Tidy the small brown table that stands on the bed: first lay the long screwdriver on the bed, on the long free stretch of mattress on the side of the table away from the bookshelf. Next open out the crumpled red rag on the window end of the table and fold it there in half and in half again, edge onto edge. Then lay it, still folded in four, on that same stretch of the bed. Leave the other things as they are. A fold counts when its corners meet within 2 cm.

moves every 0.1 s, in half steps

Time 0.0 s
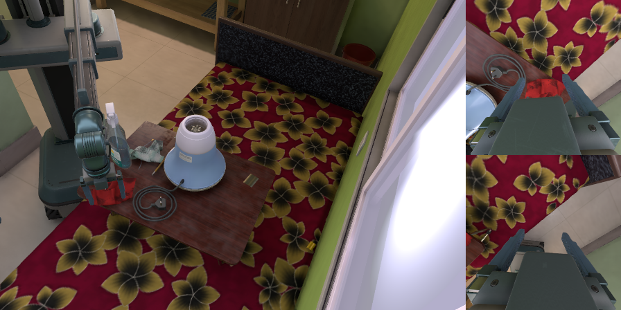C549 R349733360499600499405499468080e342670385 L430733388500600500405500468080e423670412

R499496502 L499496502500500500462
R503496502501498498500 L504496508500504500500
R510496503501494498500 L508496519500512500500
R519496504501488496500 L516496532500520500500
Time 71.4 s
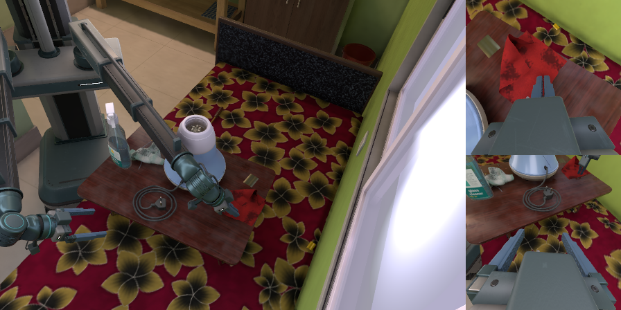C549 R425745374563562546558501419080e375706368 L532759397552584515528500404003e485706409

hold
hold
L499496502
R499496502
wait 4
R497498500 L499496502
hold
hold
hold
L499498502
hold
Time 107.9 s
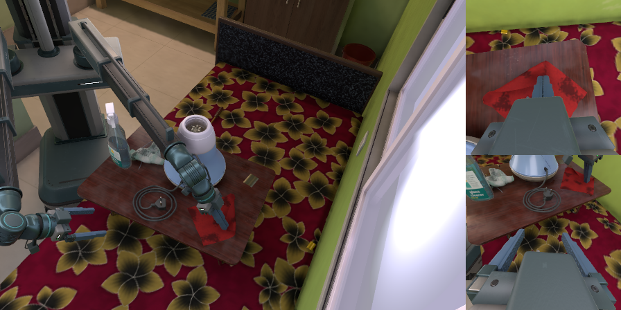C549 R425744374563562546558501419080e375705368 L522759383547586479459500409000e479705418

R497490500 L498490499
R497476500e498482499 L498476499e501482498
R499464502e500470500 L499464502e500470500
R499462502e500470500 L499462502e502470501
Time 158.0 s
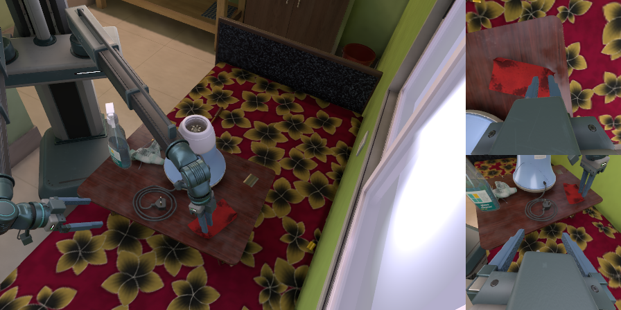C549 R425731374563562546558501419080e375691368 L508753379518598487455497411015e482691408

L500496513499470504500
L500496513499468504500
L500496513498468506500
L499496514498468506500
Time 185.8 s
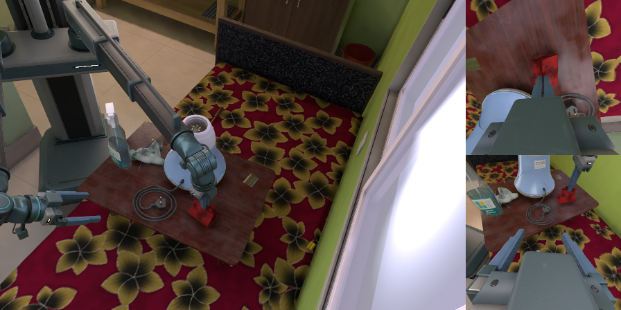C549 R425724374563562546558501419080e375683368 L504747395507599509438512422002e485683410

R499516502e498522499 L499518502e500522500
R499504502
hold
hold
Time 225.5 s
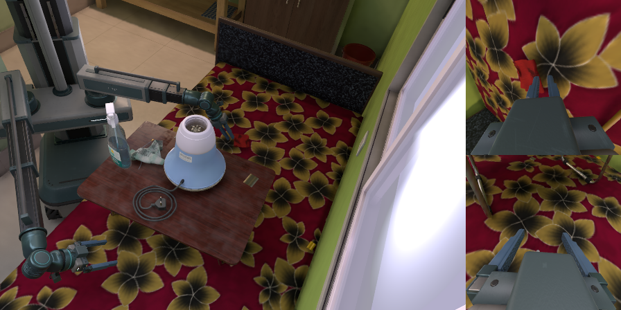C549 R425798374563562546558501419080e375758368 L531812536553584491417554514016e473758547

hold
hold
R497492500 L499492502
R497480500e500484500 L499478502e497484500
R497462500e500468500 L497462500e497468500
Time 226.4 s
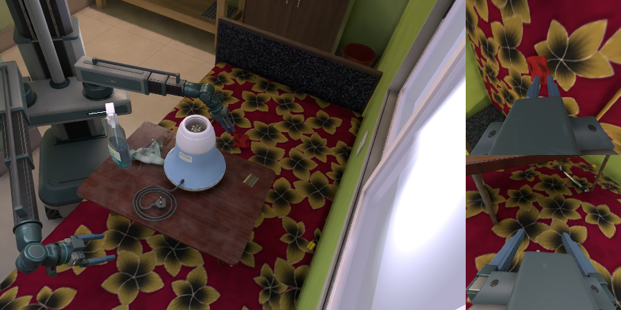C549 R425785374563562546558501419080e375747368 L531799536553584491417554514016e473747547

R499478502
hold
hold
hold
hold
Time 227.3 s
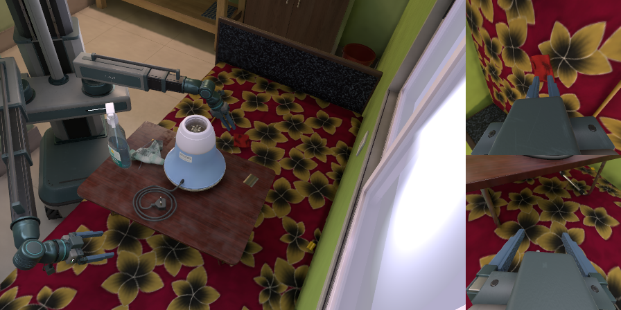C549 R425781374563562546558501419080e375742368 L531794536553584491417554514016e473742547

R500482500
hold
hold
hold
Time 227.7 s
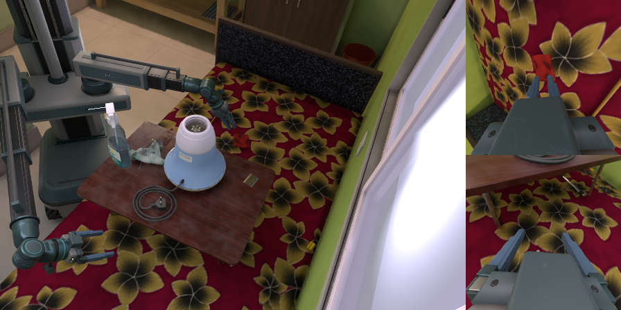C549 R425780374563562546558501419080e375740368 L531793536553584491417554514016e473740547

L500500500503506502484
L504504498508512506500
L510510497510516510500
L511514496512522514500
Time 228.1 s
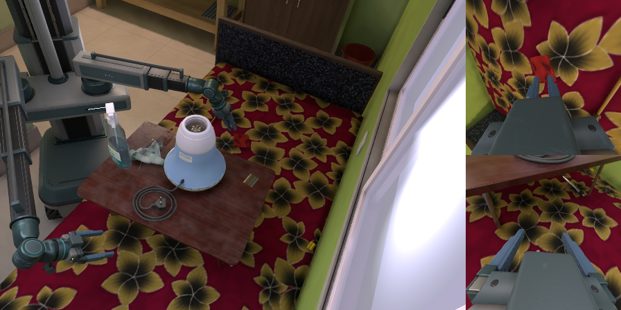C549 R425780374563562546558501419080e375740368 L532796536547588491416548525016e477740546

L512514497514524515500
L512512497514526515500
L512512497514526515500
L512510497514526515500
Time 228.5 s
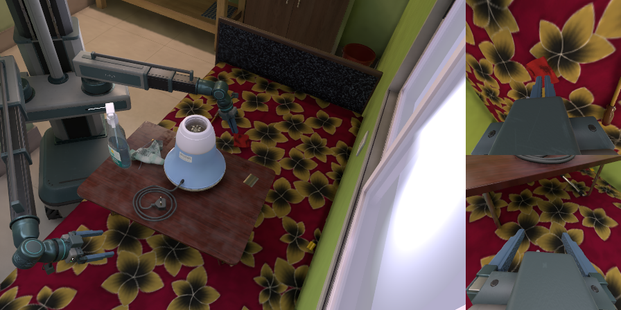C549 R425780374563562546558501419080e375740368 L536799535535593492418535546000e488740545

L511508496511526516500
L511506496509526514500
L512506497509528514500
L511506496508528516500
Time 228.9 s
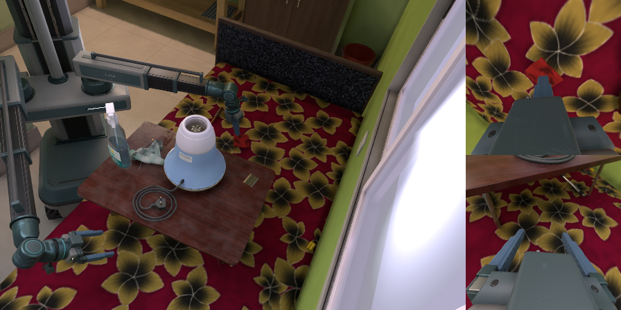C549 R425780374563562546558501419080e375740368 L538801534522597493426521564000e498740543

L512504497506528515500
L512502497506528515500
L512502497505528514500
L512500494505528514500
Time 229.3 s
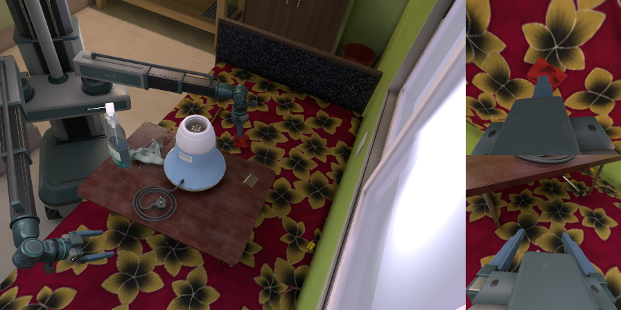C549 R425780374563562546558501419080e375740368 L541803533510599494440511579000e509740542

L512500494504528515500
L514498495504528515500
L512498497502528514500
L512496497502528514500
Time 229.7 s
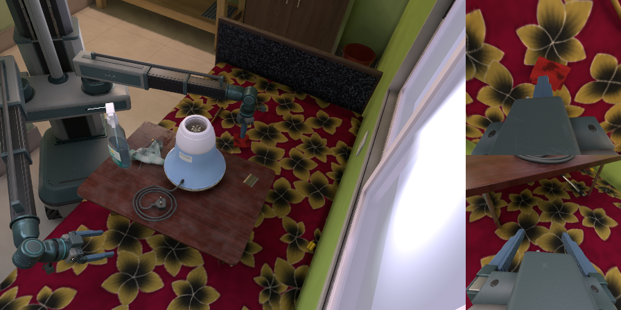C549 R425780374563562546558501419080e375740368 L544803532498600495458503591000e520740540

L512494497499528514500
L512494497499526514500
L510494497499522512500
L505494496498516509500
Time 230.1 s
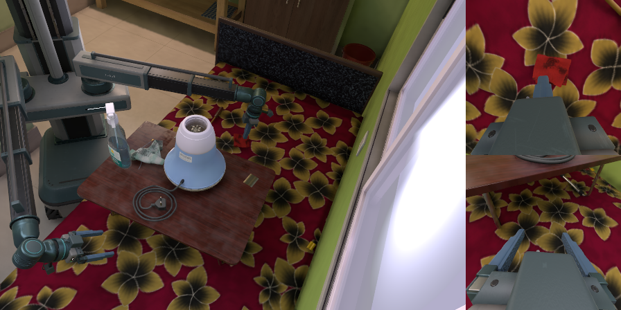C549 R425780374563562546558501419080e375740368 L547803531487599496475501597000e530740538

L501494498499508504500
hold
L499496502500500500500
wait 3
L492496497
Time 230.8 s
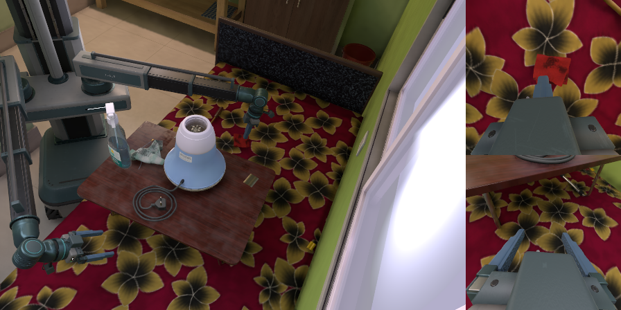C549 R425780374563562546558501419080e375740368 L547803531486599496477500597000e532740538

L488496493
L489496494
hold
hold
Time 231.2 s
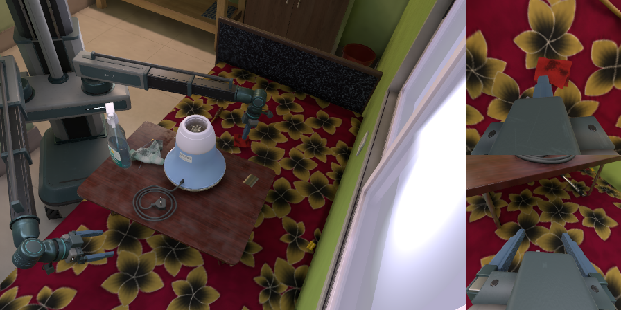C549 R425780374563562546558501419080e375740368 L546803530486599496477500597000e530740537

hold
R497506500e499512502 L499506502e504512498
R497522500e499528502 L499522502e504528498
R499538502e500538503 L499538502e501538498
R499542502e500544503 L497542500e501544498
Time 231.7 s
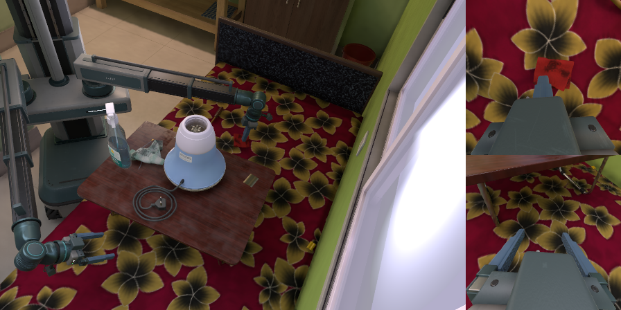C549 R425785374563563546558501419080e375745368 L546808530486599496477500597000e530745537

R499534502e499540502 L497536500e504540498
R497518500e497524500 L500520500e504524498
L500502500
hold
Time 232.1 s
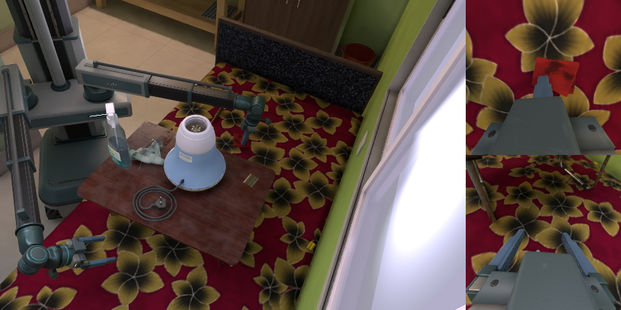C549 R425790374563562546558501419080e374751368 L546813530486599496477500597000e530751537

hold
hold
hold
R499500502 L499498502
R499504502 L499502502
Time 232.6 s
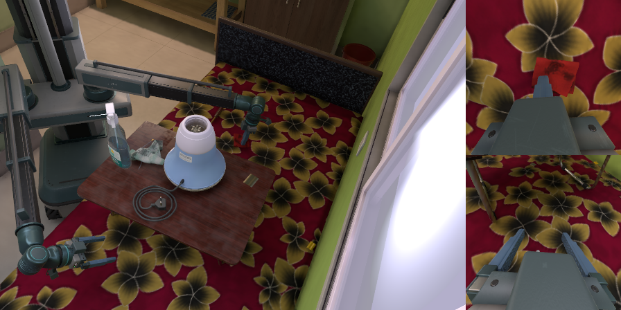C549 R425791374563562546558501419080e375751368 L546814530486599496477500597000e530751537

L499502502
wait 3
L497498500
R497498500
hold
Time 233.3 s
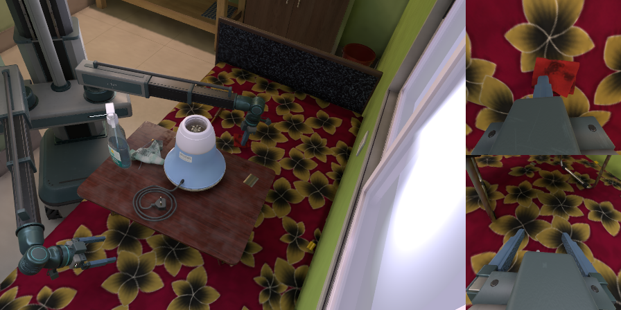C549 R425791374563562546558501419080e375752368 L546814530486599496477500597000e530752537

R500498500 L500498500
L500496500
R499496502
hold
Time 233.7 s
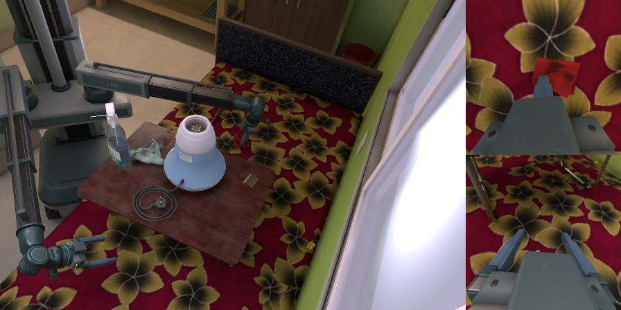C549 R425792374563562546558501419080e375752368 L546814530486599496477500597000e530752537

hold
L499496502
R497498500 L499498502
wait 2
R500496500
hold
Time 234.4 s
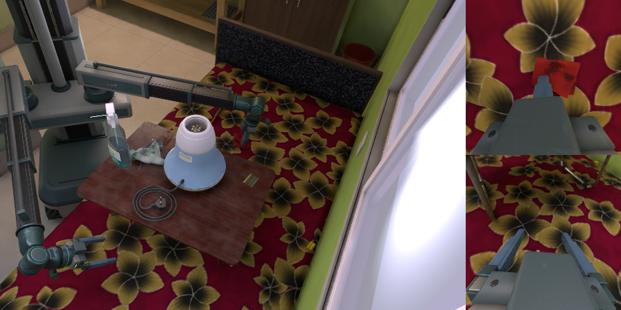C549 R425792374563562546558501419080e374752368 L546815530486599496477500597000e530752537

hold
L500496503502494501500
L505496506502486501500
L507496508502482501500
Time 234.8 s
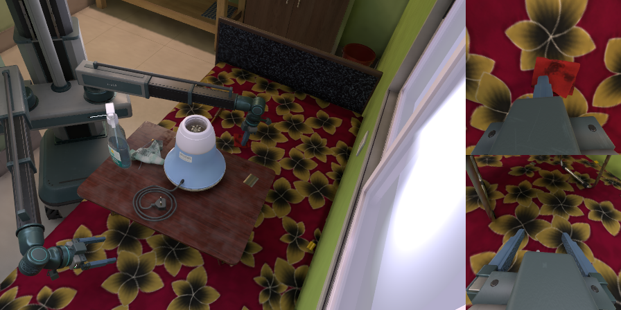C549 R425792374563562546558501419080e375752368 L546815530485599496470499596000e531752538

L507496508503482500500
L507496508504484501500
L507496508503484500500
hold
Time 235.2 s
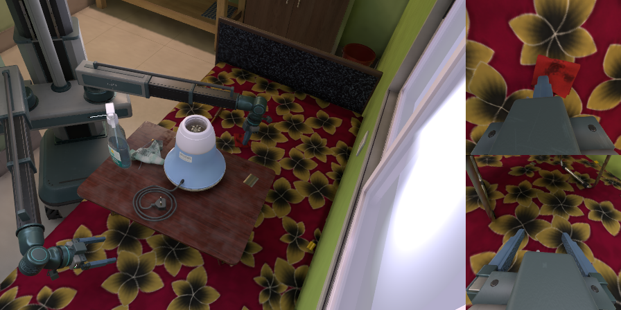C549 R425792374563562546558501419080e375752368 L548815531485599496460498591000e533752539

L502496504500496500500
hold
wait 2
R499494502
R499492502 L499492502
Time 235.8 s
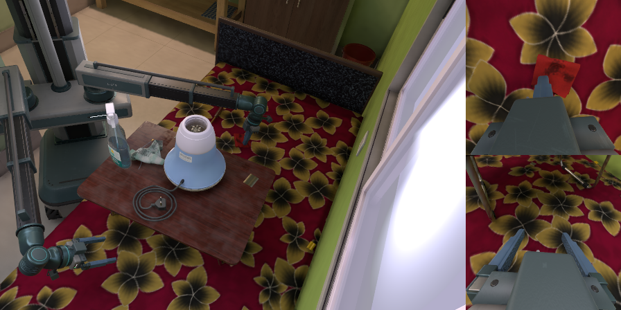C549 R425792374563562546558501419080e375752368 L548815532485599496459497591000e533752539

R499490502 L499490502
hold
hold
L504496505
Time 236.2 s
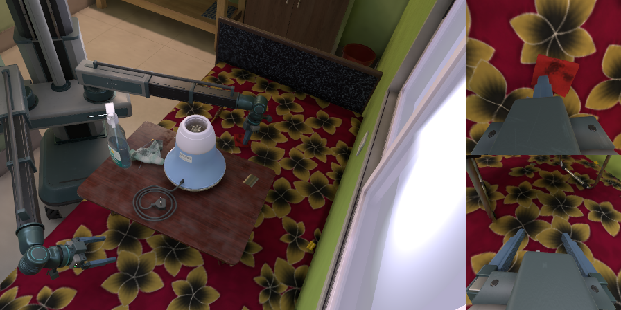C549 R425791374563562546558501419080e375752368 L548814532485599496459497591000e533752539

L508496506
L511496506
L509496504
L505496504
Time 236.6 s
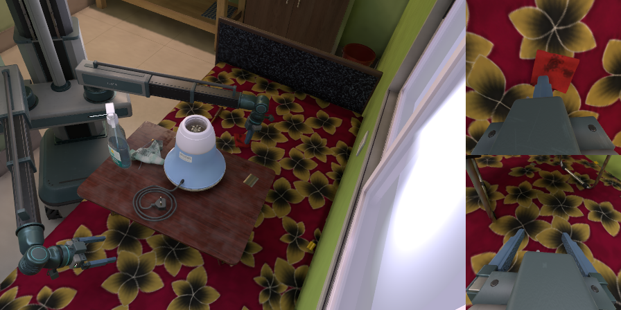C549 R425791374563562546558501419080e375752368 L551814533485599496459497591000e535752540

hold
hold
R497494500 L499494502
R497486500e500490500 L499486502e501490498
R497472500e500476500 L499472502e501476498
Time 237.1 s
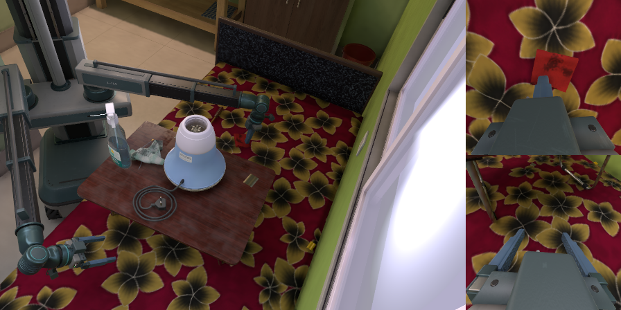C549 R425790374563562546558501419080e375751368 L551812533485599496459497591000e535751540

R499464502e500468500 L499464502e501468498
R499468502e500472500 L499468502e501472498
R500482500e500486500 L498482499e501486498
L498492499
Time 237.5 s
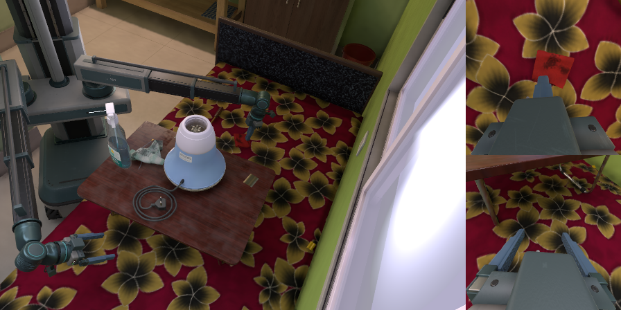C549 R425785374563562546558501419080e375745368 L551808533485599496459497591000e535745540

hold
L499496502
hold
L500496500501498498500
L504496498505482496500
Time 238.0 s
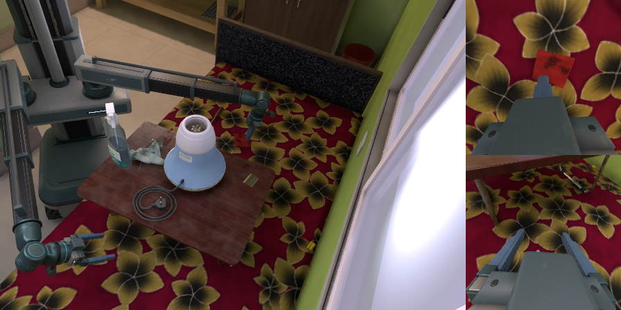C549 R425785374563562546558501419080e375746368 L551808533486599497457497590000e535746540

L509498492509464494500
L517498488514442491500
L522498484517426488500
L524496481516420485500
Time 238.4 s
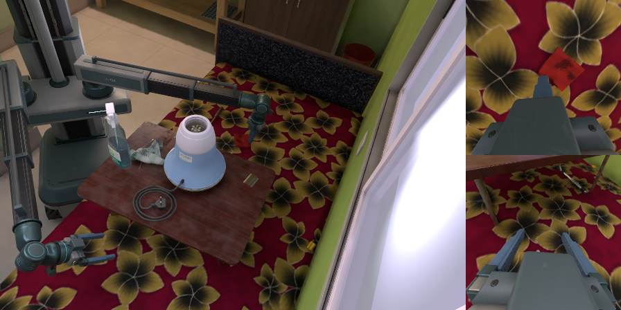C549 R425785374563562546558501419080e375746368 L555808530493600503421493560000e535746535

L524496481516418482500
L523494483513418480500
L523494483510418477500
L525492484508416476500
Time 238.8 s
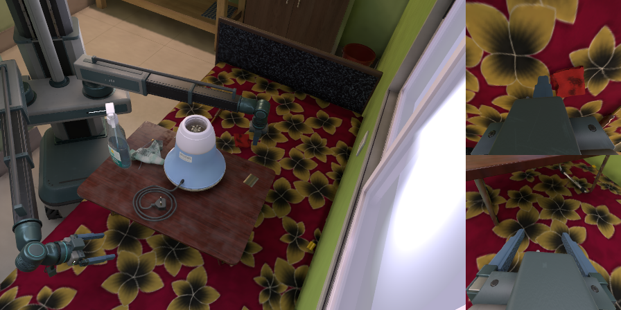C549 R425785374563563546558501419080e375745368 L561808526504599511400504502000e534745527

L524492481505416476500
L524490481504418475500
L523488483502420471500
L523488483500420470500
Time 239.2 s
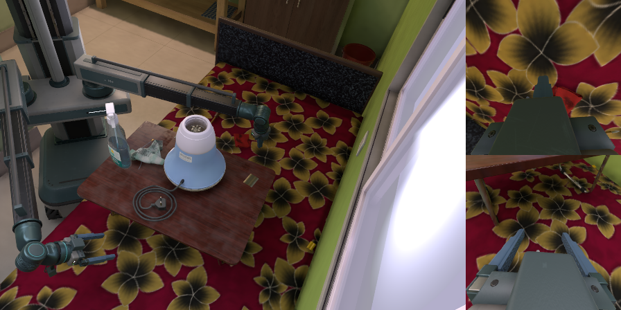C549 R425785374563563546558501419080e375745368 L566807522514597519420523445000e534745519

L523486483497420468500
L526484482495420466500
L523482483494422465500
L523482483491422463500
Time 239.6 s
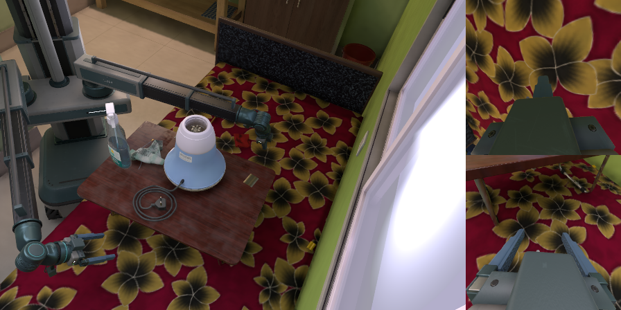C549 R425785374563563546558501419080e375745368 L572804518525593527472534410000e533745511

L523480483487422460500
L524478481487426458500
L526474482485426456500
L523474483484428455500
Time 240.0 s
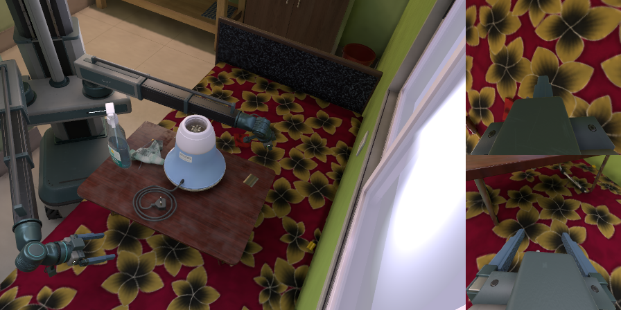C549 R425785374563563546558501419080e375745368 L578800514535587535534523409000e533745503

L523472483482432454500
L518474486485446461500
L513480490487462470500
L506488495492480484500
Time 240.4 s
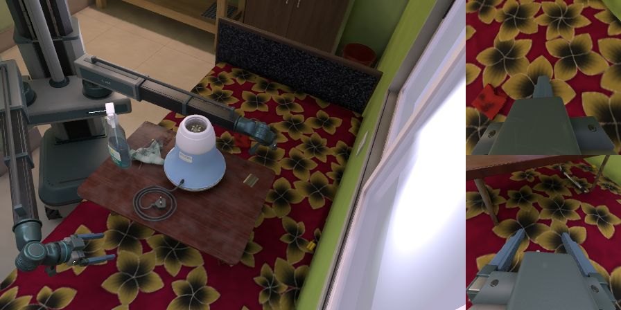C549 R425785374563563546558501419080e375745368 L582796511543580541568501427000e532745496

hold
L499494502
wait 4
L499494502500498500500
hold
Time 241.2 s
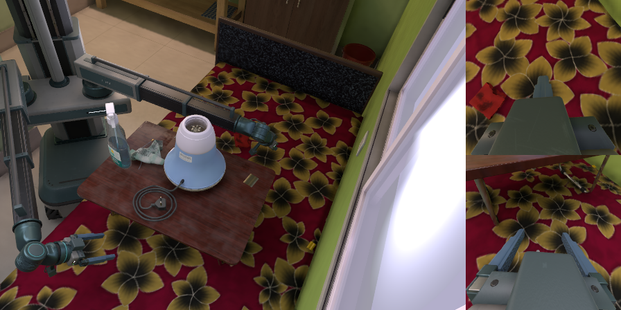C549 R425785374563562546558501419080e375745368 L582796511543580541569500427000e532745496

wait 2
L499496502500500500540
L499496502500500500540
L499494502500500500540
L499494502501500498540
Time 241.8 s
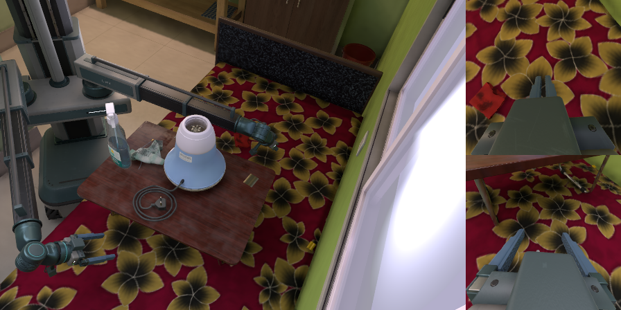C549 R425785374563562546558501419080e375745368 L582796511543580541569500428015e532745496

L497494500498500499540
L497496500498500499540
L499496502500500500536
hold
